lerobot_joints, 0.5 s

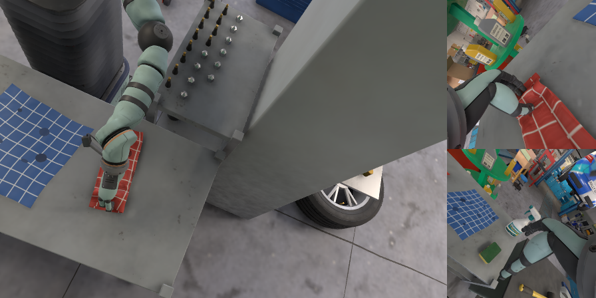R joints 142 45 -91 110 -110 93 -114, 404 23 1200, 0 0 -100, 100 0 0, 81, tips 13 -10 103, 18 89 104, 3 90 105. L joints 52 63 -37 56 76 -61 33, 627 527 895, -1 7 -100, -97 -24 -1, 28, tips 13 -19 104, 18 -60 105, 3 -60 105. Torso joints 249. Camera 775 655 1765, -43 11 -90, -33 90 27
{"right_j1.pos": 141.7, "right_j2.pos": 44.6, "right_j3.pos": -90.8, "right_j4.pos": 109.8, "right_j5.pos": -109.9, "right_j6.pos": 93.2, "right_j7.pos": -113.7, "right_grip.pos": 100, "right_thumb_x.pos": 12.6, "right_thumb_y.pos": -10.3, "right_thumb_z.pos": 103.3, "right_index_x.pos": 17.8, "right_index_y.pos": 89.0, "right_index_z.pos": 104.3, "right_middle_x.pos": 3.4, "right_middle_y.pos": 89.6, "right_middle_z.pos": 105.3, "left_j1.pos": 52.1, "left_j2.pos": 62.7, "left_j3.pos": -36.6, "left_j4.pos": 56.2, "left_j5.pos": 75.8, "left_j6.pos": -61.2, "left_j7.pos": 32.6, "left_grip.pos": 35, "left_thumb_x.pos": 12.8, "left_thumb_y.pos": -19.1, "left_thumb_z.pos": 104.2, "left_index_x.pos": 18.0, "left_index_y.pos": -60.2, "left_index_z.pos": 105.1, "left_middle_x.pos": 3.3, "left_middle_y.pos": -60.0, "left_middle_z.pos": 105.1, "t1.pos": 249.2}

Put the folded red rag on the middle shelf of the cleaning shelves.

{"right_j1.pos": 141.5, "right_j2.pos": 44.5, "right_j3.pos": -90.8, "right_j4.pos": 109.5, "right_j5.pos": -109.9, "right_j6.pos": 93.2, "right_j7.pos": -113.8, "right_grip.pos": 100, "right_thumb_x.pos": 12.6, "right_thumb_y.pos": -10.3, "right_thumb_z.pos": 103.3, "right_index_x.pos": 17.8, "right_index_y.pos": 89.0, "right_index_z.pos": 104.3, "right_middle_x.pos": 3.4, "right_middle_y.pos": 89.6, "right_middle_z.pos": 105.3, "left_j1.pos": 52.0, "left_j2.pos": 62.1, "left_j3.pos": -36.7, "left_j4.pos": 55.4, "left_j5.pos": 75.4, "left_j6.pos": -60.4, "left_j7.pos": 32.1, "left_grip.pos": 26, "left_thumb_x.pos": 12.7, "left_thumb_y.pos": -23.0, "left_thumb_z.pos": 104.2, "left_index_x.pos": 17.9, "left_index_y.pos": -55.9, "left_index_z.pos": 104.9, "left_middle_x.pos": 3.3, "left_middle_y.pos": -54.9, "left_middle_z.pos": 105.0, "t1.pos": 249.1}
